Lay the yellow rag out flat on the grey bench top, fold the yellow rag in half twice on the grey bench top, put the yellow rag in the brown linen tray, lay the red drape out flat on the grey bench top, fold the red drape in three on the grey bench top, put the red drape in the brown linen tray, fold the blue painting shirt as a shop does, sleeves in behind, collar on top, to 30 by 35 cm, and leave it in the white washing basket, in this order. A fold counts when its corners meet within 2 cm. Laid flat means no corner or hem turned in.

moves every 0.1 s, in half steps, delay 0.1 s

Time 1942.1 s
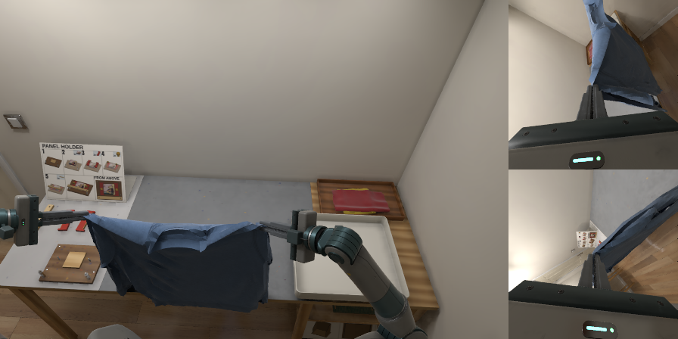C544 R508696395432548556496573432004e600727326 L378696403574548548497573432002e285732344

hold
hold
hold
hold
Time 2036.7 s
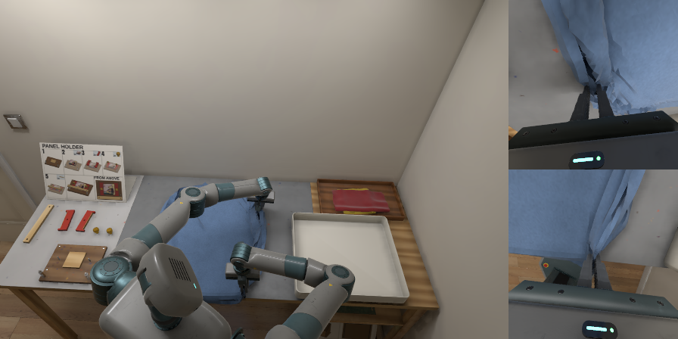C544 R494825407504600500600497494006e572756379 L510833521495595531400494505008e442747458

L490504499
L487504499
L487504499
hold
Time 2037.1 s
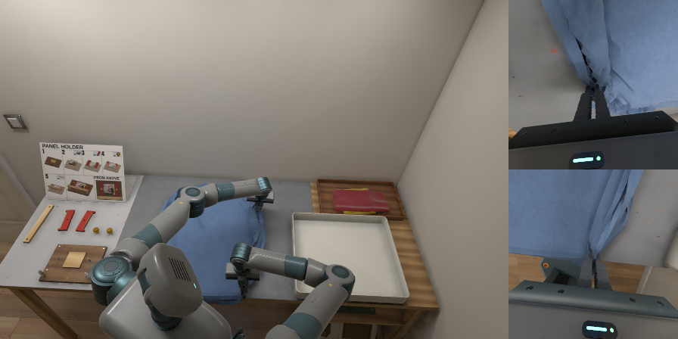C544 R494825407503600500600497494006e572756379 L510833521495595532400493505008e441747458

hold
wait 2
L494504497500500500495
hold
hold
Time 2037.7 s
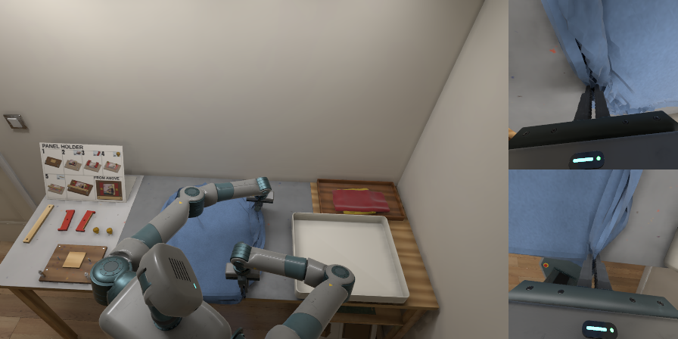C544 R494825407503600500600497494006e572756379 L509833521495595532400493505004e440747459

hold
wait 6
L496498499499500499500
R500498497 L496490499
R500498494499500499500 L497476500500502494500
